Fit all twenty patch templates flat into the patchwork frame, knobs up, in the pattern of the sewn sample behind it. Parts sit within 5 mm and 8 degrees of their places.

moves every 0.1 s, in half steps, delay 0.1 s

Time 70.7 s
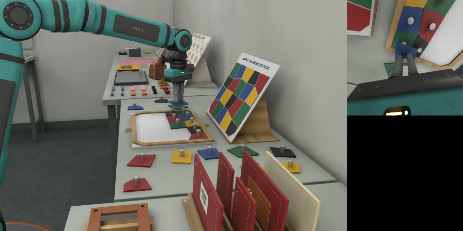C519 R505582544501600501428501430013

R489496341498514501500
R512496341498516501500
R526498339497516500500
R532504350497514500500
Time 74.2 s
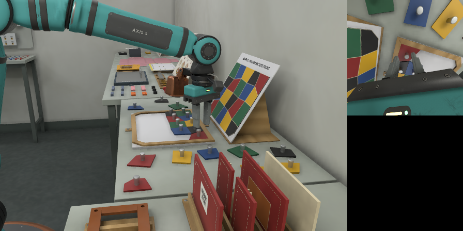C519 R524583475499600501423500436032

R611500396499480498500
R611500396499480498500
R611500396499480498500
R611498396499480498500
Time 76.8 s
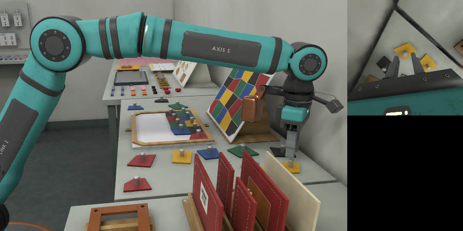C519 R575587429500600500447500415032

R499522498
hold
hold
R497498500500498500468
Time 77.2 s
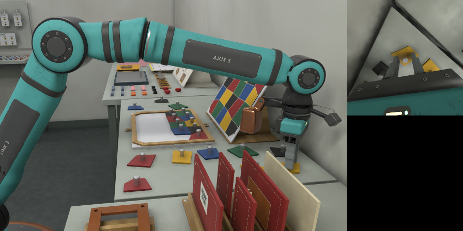C519 R575594429500600500447500415032

hold
hold
hold
hold
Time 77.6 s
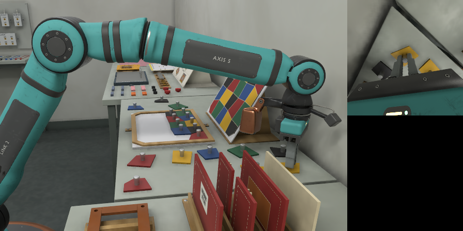C519 R575594429500600500447500415013

hold
R494472502500502500500
R485446507
R457428527500500500500
R427432550500496500500
R398452571500494500500
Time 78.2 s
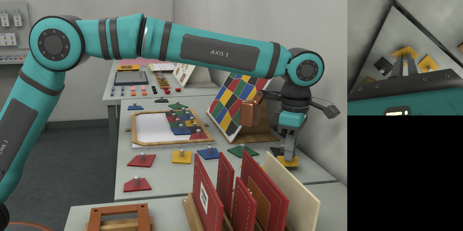C519 R573588430500600500447500415013

R382472581500494500500
R378488584501492502500
R376496586501492502500
R376498586501492502500
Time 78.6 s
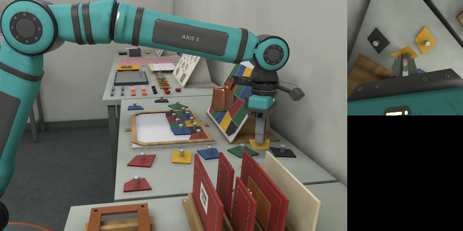C519 R555582443500600500450500414013

R373498585501492502500
R375496587501492502500
R375496587501492502500
R376496586501494502500
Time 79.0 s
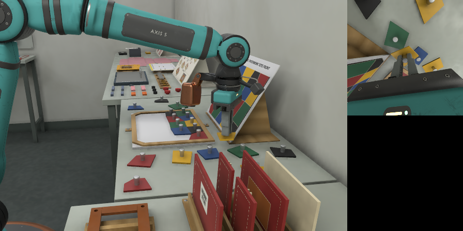C519 R535582457500600500454500411013

R378498584501492502500
R386506578
R398516568501494502500
R431528546
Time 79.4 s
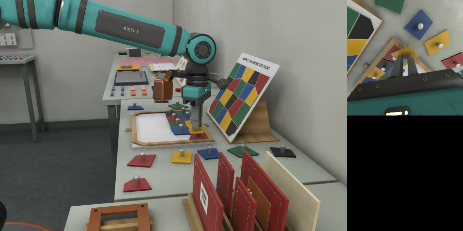C519 R515582471500600500458499409013

R462534523
R488532507
R497522500
R499510498
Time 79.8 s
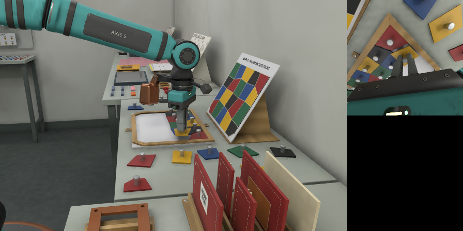C519 R507588477499600500459499409013

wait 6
R497498497
hold
hold
R499504498500498497500
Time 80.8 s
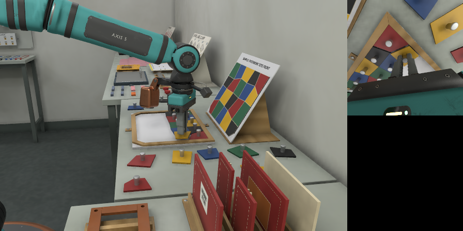C519 R507589477499600500459500409013

R499510498
R500510497
R500508497
R500502497500498500500
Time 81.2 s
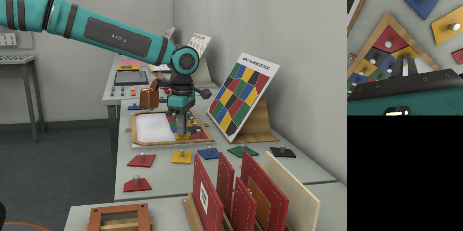C519 R507591477500600500460500409013

R499500498500498500519
hold
hold
hold
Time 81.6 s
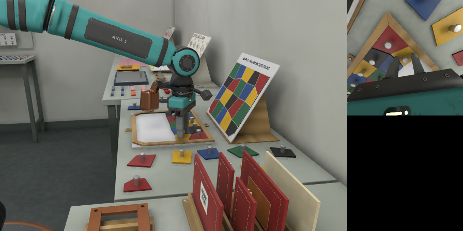C519 R507592477500600500460500408032

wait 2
R497472500
R494448505
R476442540
R454458579500498500500
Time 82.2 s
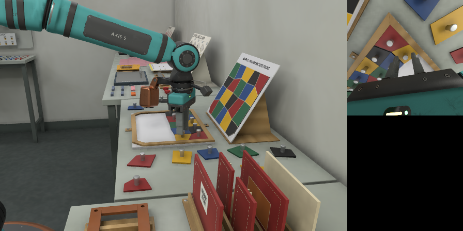C519 R507587477500600500460500408032

R439478612500496500500
R431490624500494500500
R429496625
R428498626502496499500
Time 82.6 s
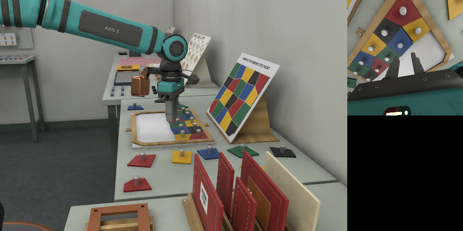C519 R497583495500600499462500407032

R428500626502496499500
R429498628503494500500
R429498628501494502500
R429498628501494502500
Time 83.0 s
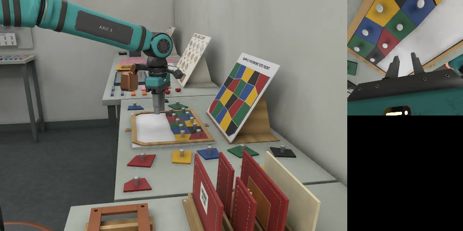C519 R487584513501600499464500407032

R429500628
R429500628503496500500
R429500628503494500500
R429498628
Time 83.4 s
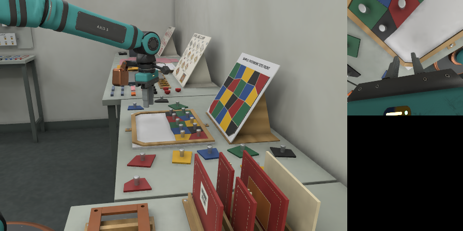C519 R476584534501600499466500406032

R429498628500494500500
R431498624
R440498606501496502500
R452498583503496500500
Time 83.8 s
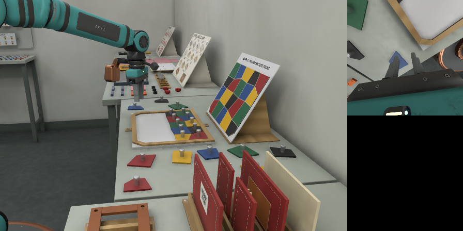C519 R463584558501600499469499405032

R471498550
R485498525
hold
hold
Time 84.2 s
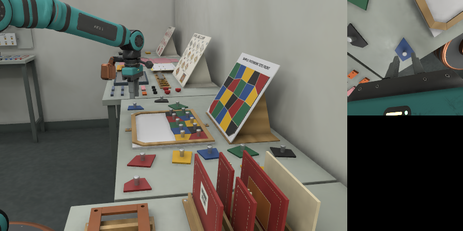C519 R459584566501600500471500404032

hold
hold
R499526498
R499554498
R499562498
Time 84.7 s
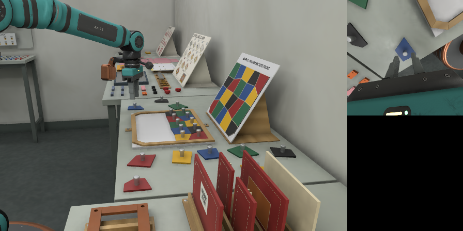C519 R459586567501600500471501404032

R497546500
R496522498
R496506498500500500500
hold
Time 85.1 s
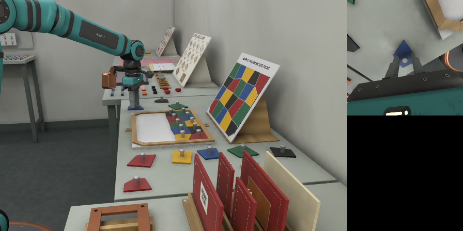C519 R459594567501600500471500404032

R499498498500500500468
hold
hold
hold
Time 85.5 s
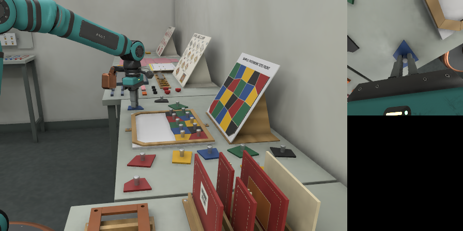C519 R459594567501600500471500404013

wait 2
R501472494501502502500
R504448492501508502500
R512436483501534502500
R518446475500564500500
R526464466500590500500
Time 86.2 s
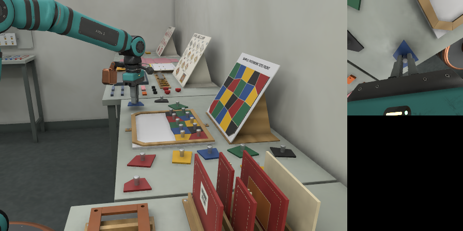C519 R459588566500600501466500406013

R528474462500604500500
R530482460500610500500
R530486460499612498500
R530490460499612498500
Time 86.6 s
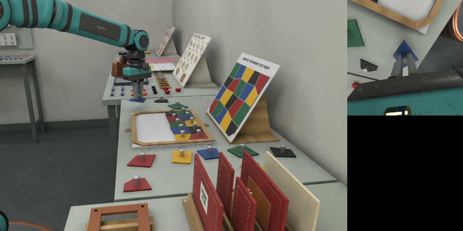C519 R464583560500600500421500438013

R530492460499612498500
R530494460500612500500
R530496460500612500500
R528496462500612500500
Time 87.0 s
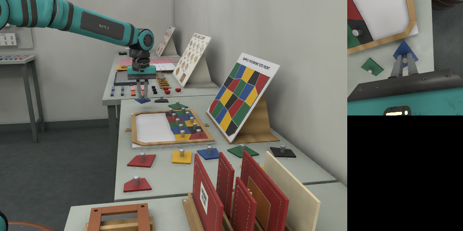C519 R469582554500600500400500498013

R530496460499612498500
R530496460499610498500
R530498460499610498500
R530498460500612500500
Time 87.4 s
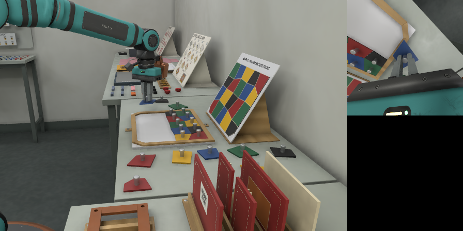C519 R475582548500600500419500559013

R528500462500612500500
R530500460500612500500
R528502462499610498500
R528506464499602498500
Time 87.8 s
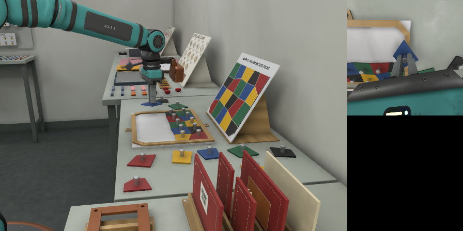C519 R480582541499600500471500596013

R522512469499588498500
R515524480500558500500
R507534489
R502532496
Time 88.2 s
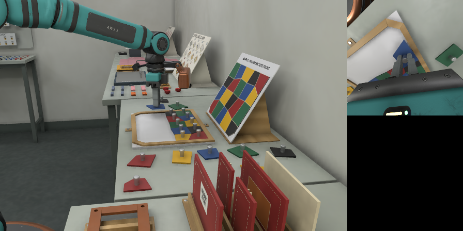C519 R484585536500600500523500597013

R499522498
R497510497
hold
hold
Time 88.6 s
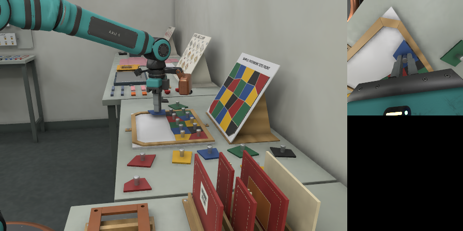C519 R484589536500600500526500596013

R497496500
hold
hold
hold
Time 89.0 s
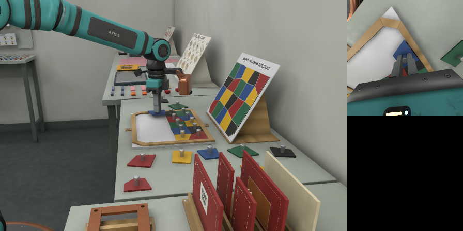C519 R484590536500600500526500596013

R499504498500502500500
R499510498
R500512500
R501508502
hold
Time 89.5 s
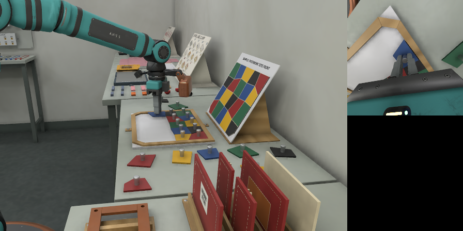C519 R485591536499600500527500596013

R500500500500500500519
hold
hold
hold
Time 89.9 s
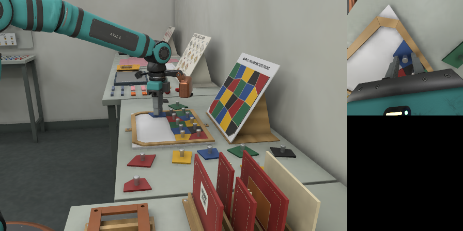C519 R485592536499600500527500596032

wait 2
R499470498
R500446490500496500500
R508442452500478500500
R519456410500456500500
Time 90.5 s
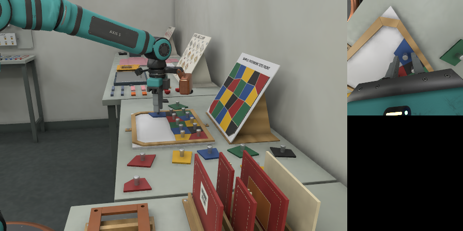C519 R485587536499600500526500597032

R526478373500436500500
R531490358502426499500
R530496354500422497500
R532498353499422498500
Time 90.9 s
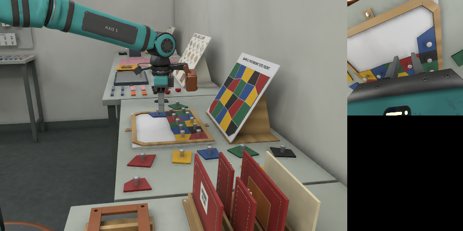C519 R490584516499600500491500600032

R531498351499422498500
R531498351499420498500
R531498351499420498500
R531498351499420498500
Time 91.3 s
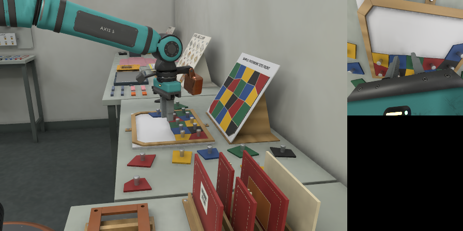C519 R495584492500600500448500586032

R531498351499422498500
R533498351500422500500
R532498353499422498500
R530498359497424500500
